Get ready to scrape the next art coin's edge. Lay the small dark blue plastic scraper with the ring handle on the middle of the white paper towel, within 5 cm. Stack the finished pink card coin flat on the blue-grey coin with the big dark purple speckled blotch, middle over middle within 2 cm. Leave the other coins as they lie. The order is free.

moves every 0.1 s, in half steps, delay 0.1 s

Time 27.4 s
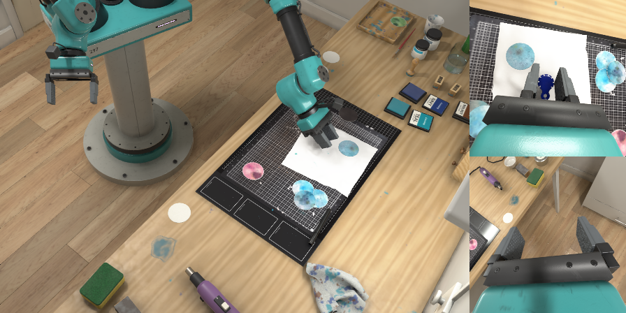C553 R408727459506557418400500493093 L584776473562562452438500421030

L524514481
L527524480
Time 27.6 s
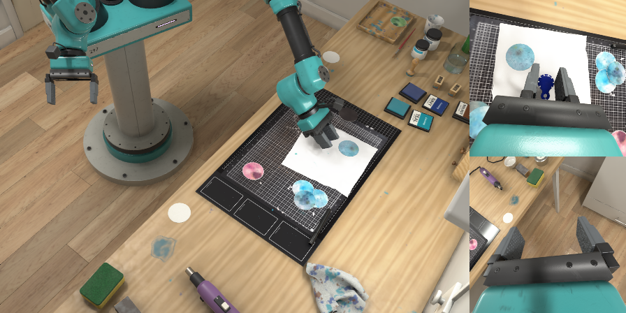C553 R408727459506557418400500493093 L586777471562562452439500421030

L522524484
L513526492500500500500
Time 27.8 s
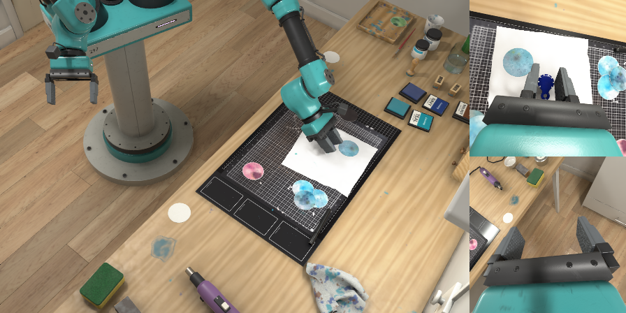C553 R408727459506557418400500493093 L589780469562562452439500421030

L505524496
L501518498
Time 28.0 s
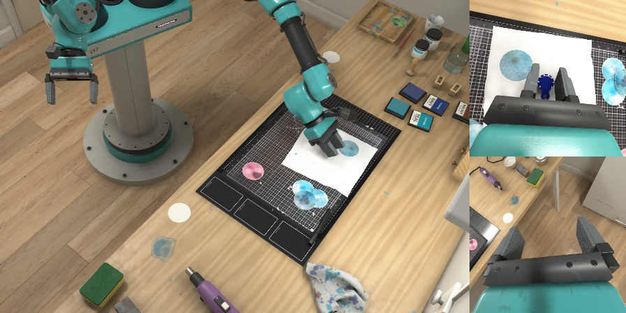C553 R408727459506557418400500493093 L590782468562562452439500421030

L500512497
L500506500
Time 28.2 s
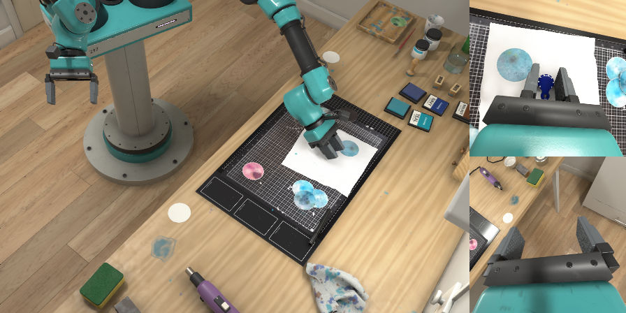C553 R408727459506557418400500493093 L590784468562562452439500421030

hold
L500500500
